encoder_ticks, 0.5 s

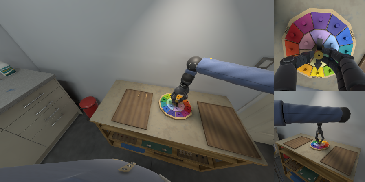R joints 88 33 -95 102 -85 -3 50, 745 -125 75, 0 0 -100, -34 94 0, 20, tips 0 -26 177, 15 17 178, -15 16 178. Torso joints 716. Base. Camera 135 24 714, 66 25 -70, 35 -94 0
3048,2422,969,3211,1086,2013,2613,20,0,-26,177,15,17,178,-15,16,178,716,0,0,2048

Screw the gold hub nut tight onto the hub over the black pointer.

3049,2422,964,3211,1091,2013,2613,18,0,-25,177,15,17,179,-15,15,178,719,0,0,2048
